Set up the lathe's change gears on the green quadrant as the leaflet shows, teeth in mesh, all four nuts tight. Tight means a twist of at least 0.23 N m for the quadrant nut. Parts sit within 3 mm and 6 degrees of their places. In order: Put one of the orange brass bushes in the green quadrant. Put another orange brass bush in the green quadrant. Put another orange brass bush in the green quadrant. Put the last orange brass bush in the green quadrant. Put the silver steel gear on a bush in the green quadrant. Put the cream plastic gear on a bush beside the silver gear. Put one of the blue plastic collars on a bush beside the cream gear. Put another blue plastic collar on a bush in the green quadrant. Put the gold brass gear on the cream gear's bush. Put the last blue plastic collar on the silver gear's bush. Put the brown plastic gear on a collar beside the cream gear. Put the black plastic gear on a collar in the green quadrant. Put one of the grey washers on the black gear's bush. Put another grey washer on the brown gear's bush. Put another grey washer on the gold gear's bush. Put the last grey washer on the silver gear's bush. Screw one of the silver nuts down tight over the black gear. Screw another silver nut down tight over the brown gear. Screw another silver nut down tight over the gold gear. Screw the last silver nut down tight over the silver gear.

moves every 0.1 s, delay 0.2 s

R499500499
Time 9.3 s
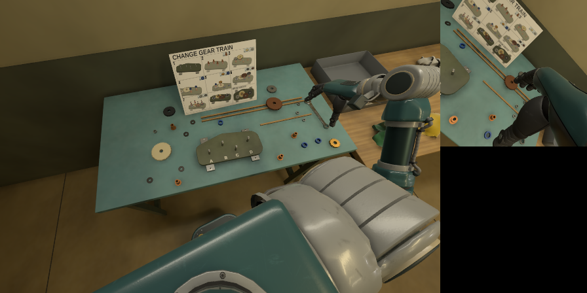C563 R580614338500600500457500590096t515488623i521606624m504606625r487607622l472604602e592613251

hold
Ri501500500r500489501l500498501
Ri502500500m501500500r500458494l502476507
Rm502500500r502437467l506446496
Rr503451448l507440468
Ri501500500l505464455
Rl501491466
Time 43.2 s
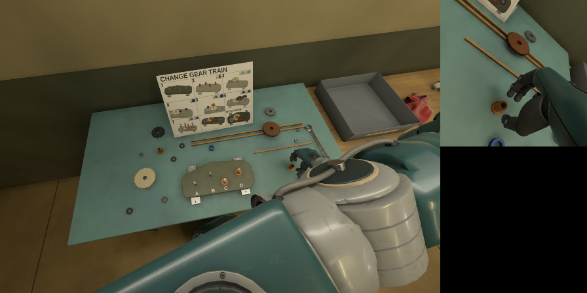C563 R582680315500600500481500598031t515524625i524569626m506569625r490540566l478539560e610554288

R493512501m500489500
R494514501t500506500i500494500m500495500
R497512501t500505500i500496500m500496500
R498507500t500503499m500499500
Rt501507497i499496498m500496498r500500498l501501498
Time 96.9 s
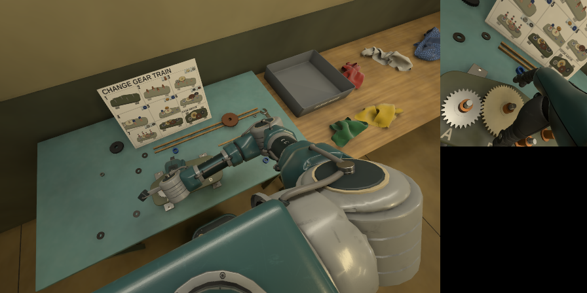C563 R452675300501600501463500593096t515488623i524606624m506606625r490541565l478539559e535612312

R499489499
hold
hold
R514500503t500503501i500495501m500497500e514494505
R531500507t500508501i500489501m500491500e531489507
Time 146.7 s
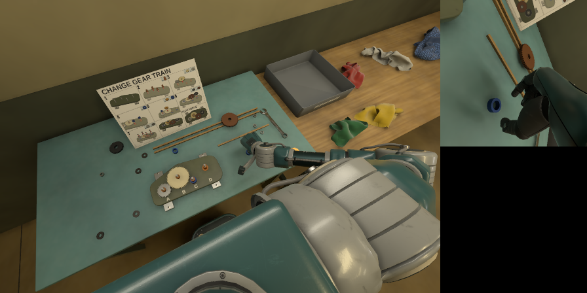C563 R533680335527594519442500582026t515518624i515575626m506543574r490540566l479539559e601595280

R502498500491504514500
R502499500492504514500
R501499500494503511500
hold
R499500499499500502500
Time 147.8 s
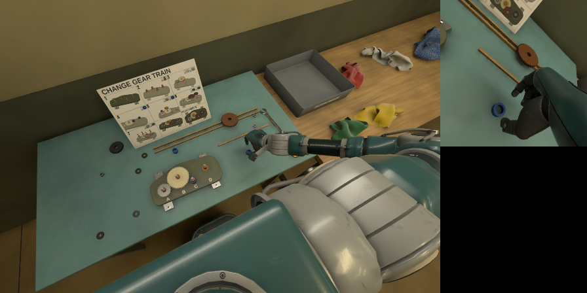C563 R533679335500600500449500586027t515518624i515576626m506543575r490540566l479539559e606583283

Rt500477498i506519498m500553538
Ri505511497m502546516
Rm502529503
Rm501513499
hold
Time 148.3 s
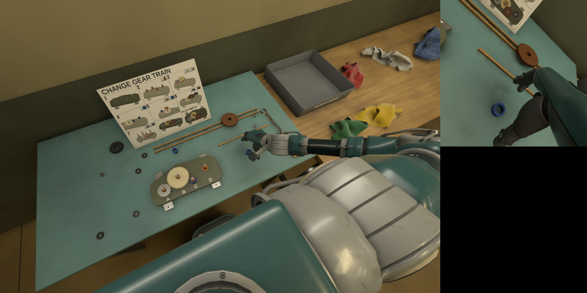C563 R533679335500600500449500586096t515489623i523603625m506597626r490540566l479539559e606583283

Rm500501500
Rt500505501i500501499m500498500
R500500498500503500500t500511501i500496500m500493500
R501502498500508500500t500516501i500491500m500488500
R501503498500511499500t500513500m500488500
R500504499500511499500t500513500m500488500e497510495
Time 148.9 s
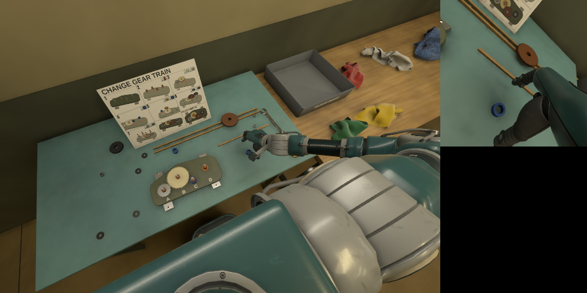C563 R533679335500600500450500587092t515493624i523598627m506603625r490540566l479539559e606584282

R500505499500510500500t500514500i500494499m500488500
R501506500500510500500t500512500i500491499m500488500
R501507499500509500500t500505500i500490499m500488500
R501507499500507500500t500502500i500489500m500495500
Rt500502500i500495500m500495500
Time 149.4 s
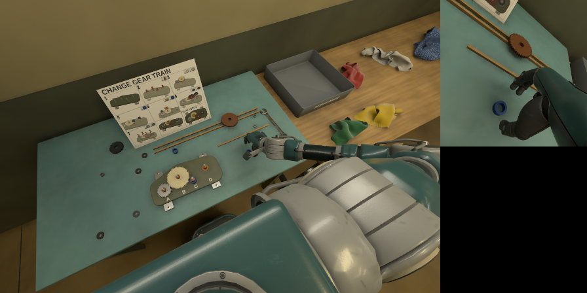C563 R534682335500600499467500595053t515516624i523586626m506583625r490540566l479539559e604590279

R499501499i500495500
R499500499i500499500m500498500
Rt500499500
Rt500501500m500499500
R496503499501501500500t500499500
R493509499t500505500i500495500m500495500
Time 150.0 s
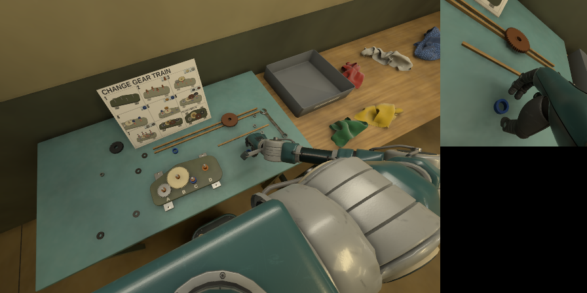C563 R534684335500600499473501596041t515519624i523576625m506574625r490540566l479539559e603593277

R493512499m500495500
R497512499500500499500i500495500m500495500
R499509499t500504500i500495500m500495500
Rt500504500i500495500m500495500
Rt500504500i500495500m500495500
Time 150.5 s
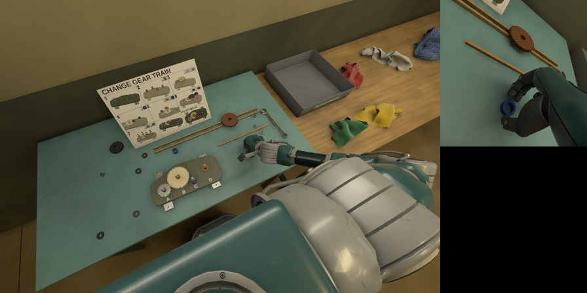C563 R532689335500600500474500597032t515523624i523571625m506569625r490540566l479539559e601598275

Rt500505500i500495500m500495500
Rt500506500i500495500m500495500
Rt500501500i500495500m500500499
Ri500495500m500501499
Rt501508498i500498499m500496499
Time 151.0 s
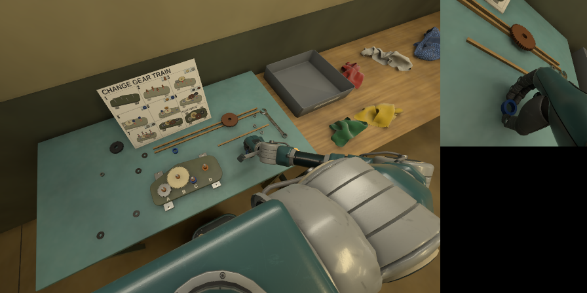C563 R532689335501600500474500597023t515525625i523563625m506562626r490540566l479539559e600599276

Rt501516496i499496498m500493498r500500498l500500498
Rt502522494i499494497m499491497r500500497
Ri499492498r500500497l501500497
R500496499m500491497r500500497
R500490499i499492497r500500497l501501498
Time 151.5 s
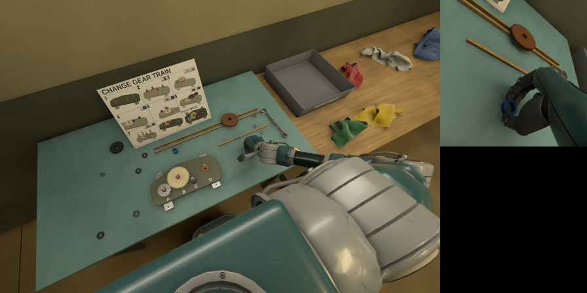C563 R532689335501600500474500597020t515526624i523562625m506561625r490540564l479539558e600599276

R495481497m500490496r500500497l500500498
R488473494501499500500
R474471488502498501500r500501497l500500498
R459475483503496501500
R448481479504495501500e484525497
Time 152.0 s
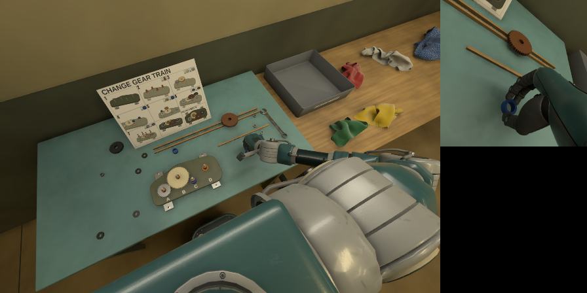C563 R530682334500600500474500596020t515527624i524562625m507562626r490540560l479539554e602595276

R446486478504494501500i498492498r500501498l500501498
R446488477504494501500
R446488477504494501500
R447488476504494501500t501518495r500501499l500501499
R448489476504495501500e466530494
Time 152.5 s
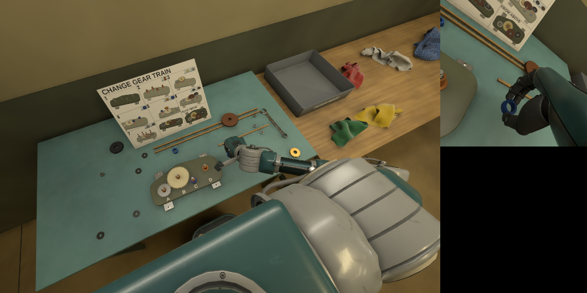C563 R509673326498600506466494594020t515527624i524562625m507562626r490541557l478540552e593608274

R455494479503496501500e468525496
R466501485
R481504491
R493502496
hold
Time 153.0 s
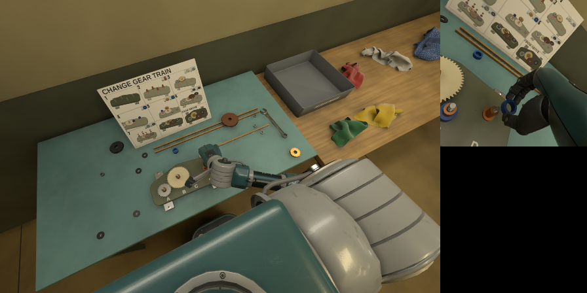C563 R482669314496599512458487590020t515527624i524562625m506561626r490542556l478542551e576623271

hold
R501504497503500500500
R501508494505499500500
R501510494
R500510497m499489495r499501500
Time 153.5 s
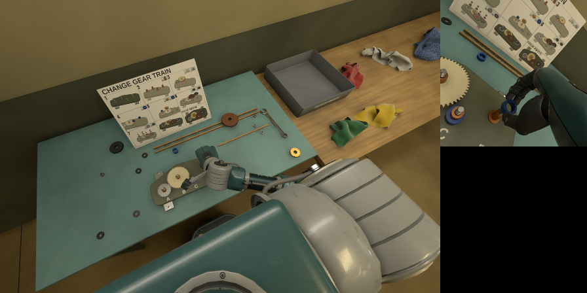C563 R480670314496599514458486590020t515527624i524562625m506561626r490542556l478542551e575624269

hold
hold
R500500499
R500500499
hold
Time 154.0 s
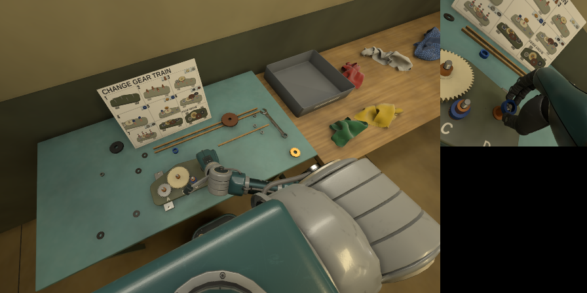C563 R481674312496599516458484589020t515527624i524562625m506561625r489543556l478542551e575624267

R500502500499501500500
R500504500497501500500
R500504499
R500503499
hold
hold
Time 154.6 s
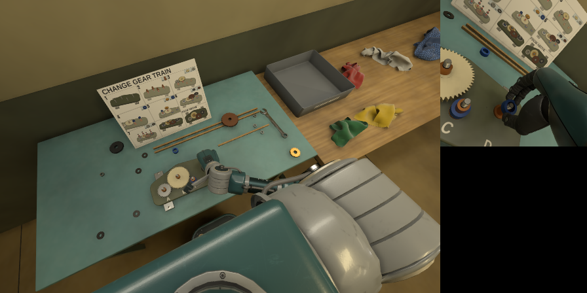C563 R481675313496599514458486590019t515527624i524562625m506561625r489543556l478542551e575624268

R499502499
R499501500
R498501501
hold
R499500501
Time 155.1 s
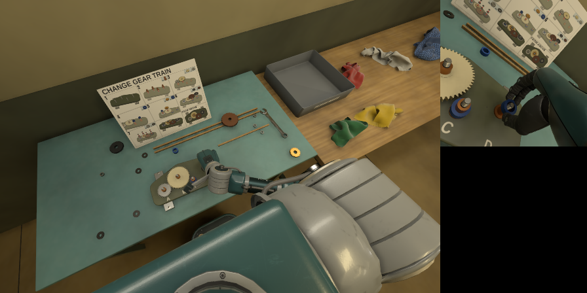C563 R481675313496599514458486590020t515527624i524562625m506561625r489543556l478542551e575624268

R499500502
R498501503497500498500
R498501503494500497500
R498501503493500497500
R499501502493500497500
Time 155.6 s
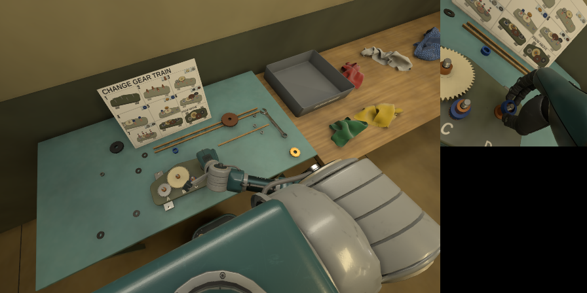C563 R480676314498599510458489590020t515526625i523561625m506560625r489543556l478542551e574625269

R500502500
R500502499
R500501498500500499500
hold
hold
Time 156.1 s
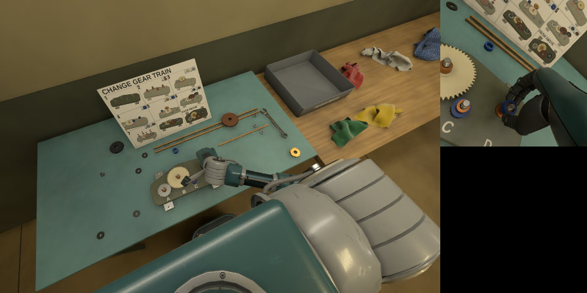C563 R481677313501600503458498591019t515526625i523561625m506560625r489543556l478542551e572625271

R500503499
R500506500500499501500t500519495m500490495
R500508500
R499507499
R499507499
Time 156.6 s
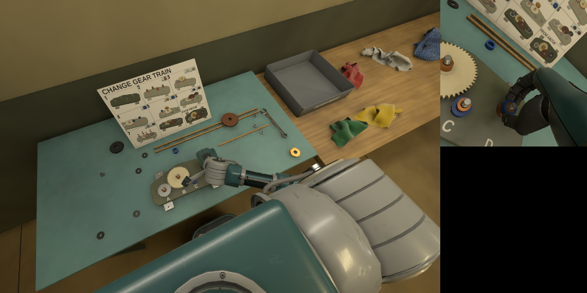C563 R481678313501600503457498590019t515526625i523561625m506560625r489543556l478542551e572625271

R499506499
R500504499
hold
hold
Rt500510498i499496499m500495498
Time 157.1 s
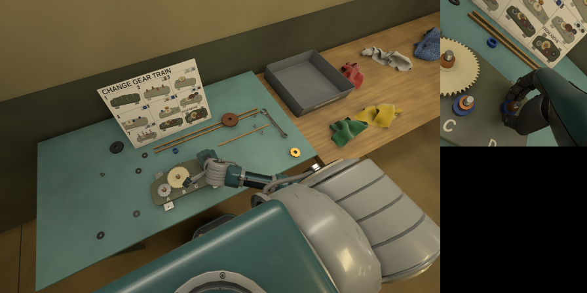C563 R481681314500600503457498590020t515526625i523561625m506560625r489543556l478542551e572625271

Rt499500500i500499500m500499500
Rt500499500i500501500m500501500
R499501499t500499500i500502500m500501500
Rt500499500i500503500m500502500
Rt500498500i500503500m500503500
Rt500493500i500509500m500511500r500498503l500499503
Rt500489499i500514500m500516500r501497504
Rt500486499i500517500m500518500r500498506l501498506
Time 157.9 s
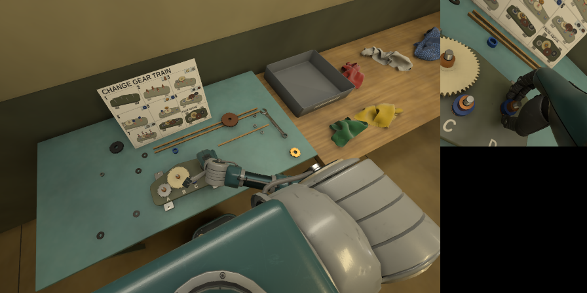C563 R481681313500600503457498590027t515522625i524565625m506564625r489543556l478542551e572626271

Rt500488500i500515500m500515500r500500504
Rt500493500r500500503l500500503
Rr500500502l500500502
Rr500500502
Rr500500502
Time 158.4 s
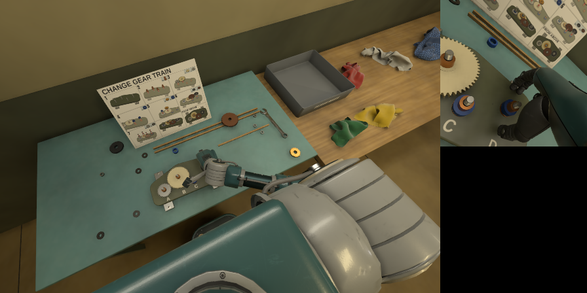C563 R481681313500600503457498590066t515506624i524587626m506587625r490540563l478540558e572626271

R500499499r500500502l501500501
hold
R500494499
R499486499
R505477500500501500500
R516470503499502500500
R531473505500503500500e530479507
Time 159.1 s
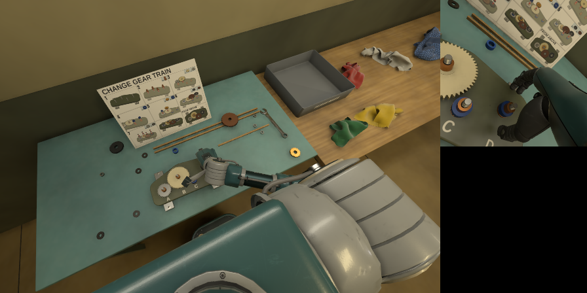C563 R481677313500600503457498590067t515506624i524587626m506587625r490540566l479539559e572625271

R546485507500505500500e541470504
R555497508499506500500
R557503508499507500500
R555505507500508500500
R553505508500508500500
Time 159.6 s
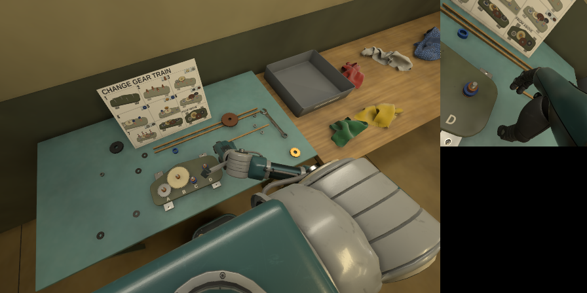C563 R499669317500600502464498593067t515506624i524587626m506587625r490540566l479539559e588613272

R552504509500508499500e530456503
R552505510500509499500e526456505
R552506510500509500500
R552506509500509500500
R553505509500509499500
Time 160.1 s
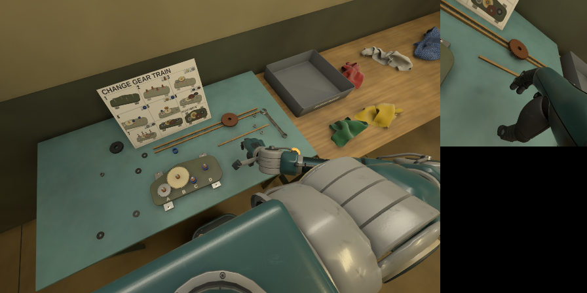C563 R530672322500600501479499598067t515506624i524587626m506587625r490540566l479539559e605592272

R553505509500509499500
R553506509499509500500e507461513
R554506509499508500500e505463513
R554506510500508500500e504470507
R553506510500507499500e507494478
